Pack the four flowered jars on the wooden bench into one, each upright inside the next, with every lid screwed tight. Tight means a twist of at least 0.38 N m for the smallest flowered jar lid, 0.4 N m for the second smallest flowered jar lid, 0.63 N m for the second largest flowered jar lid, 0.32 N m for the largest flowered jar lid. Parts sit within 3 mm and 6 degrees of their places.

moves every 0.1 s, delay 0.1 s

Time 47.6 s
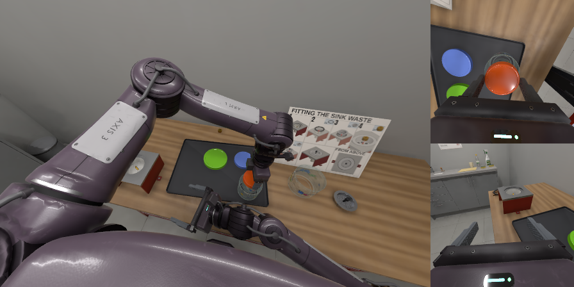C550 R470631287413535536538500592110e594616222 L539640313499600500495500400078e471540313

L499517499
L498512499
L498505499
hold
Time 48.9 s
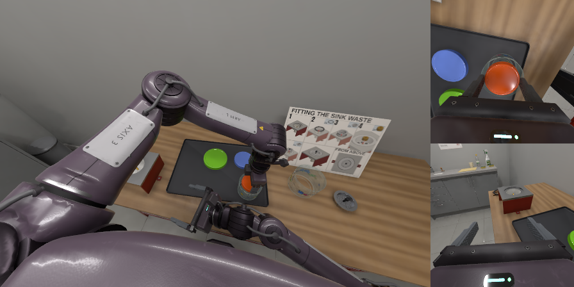C550 R470631287413534536538500592110e594616222 L538649313499600500495500400078e473546313

hold
hold
hold
hold
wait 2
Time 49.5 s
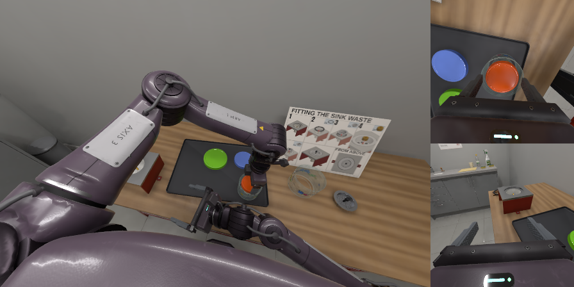C550 R470631287413534536538500592110e594616222 L538649313499600500495500400086e473545313

hold
L498497500
L497487500501499499500
L494475502502499498524
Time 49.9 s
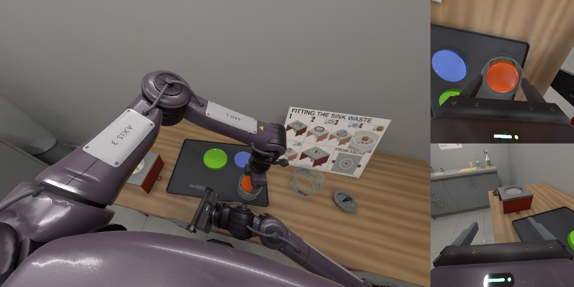C550 R470631287413534536538500592110e594616222 L538648313499600500495500400086e473545313

L481466508505498495500
L468461515508496493500
L459461519510494491500
R500501501500500499500 L455464521510493491500
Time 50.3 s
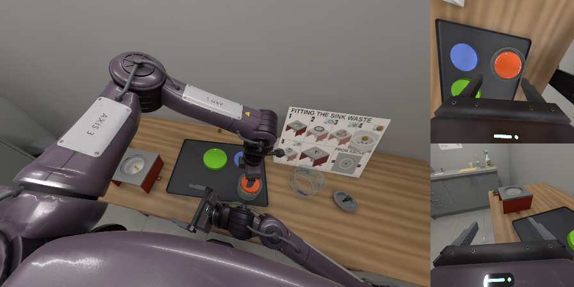C550 R470631287413534536538500592110e594616222 L528632319508599510500510400089e451534316

R509504510499500497500 L454466522509493491500
R519508520497500493500 L454468523508493493500e436486487
R529514530495500488500 L453470523507493495500e441488481
R538518539493500484500 L451472522505493497500e444493478
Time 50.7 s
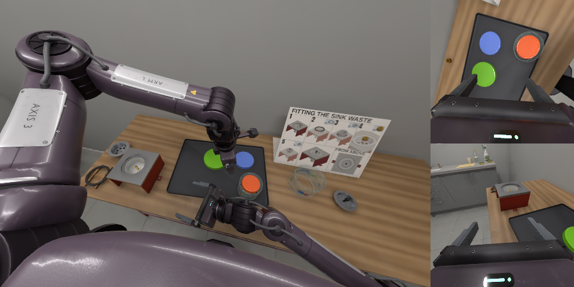C550 R476634294416542535538500592110e598614229 L508617329519595525513523403110e423527310

R543519542491500480500 L449477522503493499500e450500477
R544519542491500478500 L448484522502493501500e458503477
R544520542490500476500 L453499519500493502500e468507482
R545519542490500475500 L461514515500494503500
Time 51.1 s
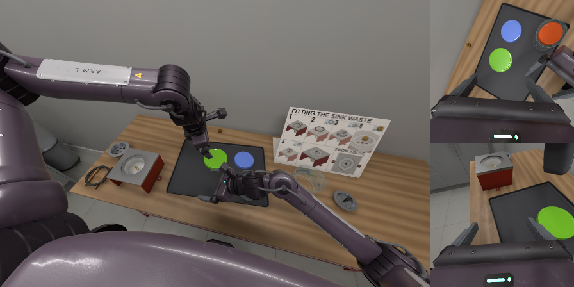C550 R493641310431566529538500592110e599608244 L488609338518594531522527406110e406528302

R545519541489500475500 L471530511500495503500
R545519540489500475500e485456558 L482539507499495503500
R545518540490499476500e485443557 L491534503499496503500
R547516541491500477500e476442551 L497523499500498502500
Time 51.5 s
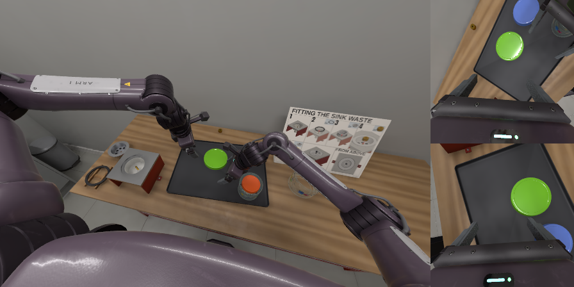C550 R512650329460590516539501592110e594594268 L475621343512594531529526408110e400534300

R545514538492500479500e466449542 L500511498
R542512536493500482500e456457534
R536509531495500486500e453470525
R528507526497500490500e453483516 L501499498
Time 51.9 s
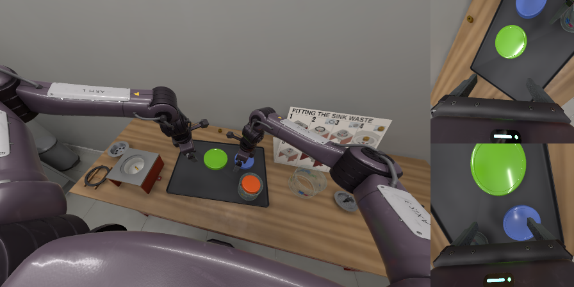C551 R534658348493600501539502592110e575569288 L474627343509595531530527409110e401536301

R517507515499500495500e467496508
R507508505e482501504
R502507498
hold
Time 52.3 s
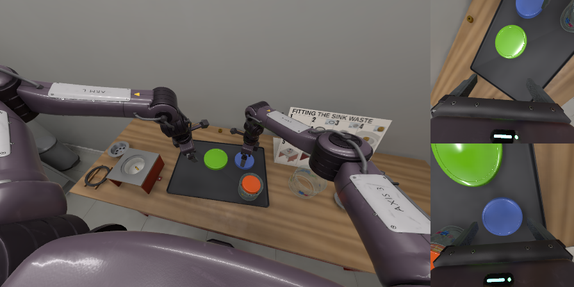C551 R540661354500600499539501592110e568567290 L474628343509595531530527409110e402536301

hold
R500500497
hold
hold
